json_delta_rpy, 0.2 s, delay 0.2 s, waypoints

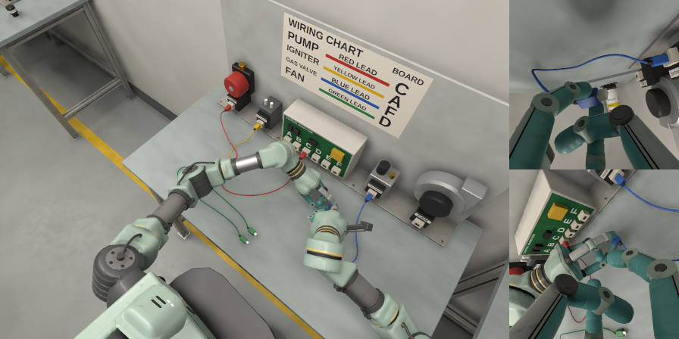R 544 -11 1083, 70 31 -65, -61 -22 -76, 36, tips 0 29 102, 22 12 146, -22 12 147. L 619 28 960, 16 -80 -58, 92 33 -20, 22, tips 0 -29 102, 13 -4 149, -14 -5 150. Base. Camera 155 -128 1896, 35 39 -85, 71 -71 -3

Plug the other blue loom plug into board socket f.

{"right": {"position": {"x": 24.1, "y": 66.5, "z": -14.0}, "rotation": {"roll": 0.2, "pitch": -0.4, "yaw": 0.5}, "grip": 0.25, "thumb": {"thumb_x": 0.0, "thumb_y": -0.3, "thumb_z": -1.0}, "index": {"index_x": 0.8, "index_y": -0.2, "index_z": -0.8}, "middle": {"middle_x": -0.2, "middle_y": -0.1, "middle_z": 0.3}}, "left": {"position": {"x": 3.6, "y": 60.1, "z": 50.0}, "rotation": {"roll": -27.2, "pitch": -17.5, "yaw": -1.0}, "grip": 0.05, "thumb": {"thumb_x": 0.0, "thumb_y": 0.2, "thumb_z": -0.2}, "index": {"index_x": -11.0, "index_y": 1.8, "index_z": -4.5}, "middle": {"middle_x": 11.7, "middle_y": 1.9, "middle_z": -4.4}}, "base": {"forward": 0.0, "left": -0.3, "turn_left": 0.0}}
